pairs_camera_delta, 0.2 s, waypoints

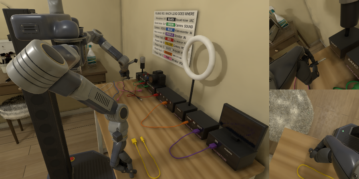R -6 310 613, 68 71 16, -73 69 4, 0, tips 30 55 118, 19 39 120, 6 45 63, -10 43 56, -22 42 51. L -57 -92 1441, 23 85 48, 31 40 -86, 2, tips 19 -34 107, 19 -57 108, 7 -46 63, -11 -43 56, -22 -41 51. Base. Camera 567, 0 -91 -43

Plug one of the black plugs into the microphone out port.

R: position x=+0 y=+0 z=+0 thumb thumb_x=-8 thumb_y=+22 thumb_z=-13 index index_x=+6 index_y=-24 index_z=-18 middle middle_x=+0 middle_y=+0 middle_z=+0 ring ring_x=-1 ring_y=+0 ring_z=-1 little little_x=+1 little_y=+0 little_z=+1 | L: position x=+2 y=-2 z=+18 rotation rx=+0.0 ry=-1.4 rz=-0.6 grip=-2 thumb thumb_x=+0 thumb_y=-4 thumb_z=-1 index index_x=+0 index_y=+4 index_z=-2 middle middle_x=+0 middle_y=+1 middle_z=+1 ring ring_x=+0 ring_y=+0 ring_z=+0 little little_x=+1 little_y=+1 little_z=+1 | base forward=+0 left=+0 turn_left=+0.0
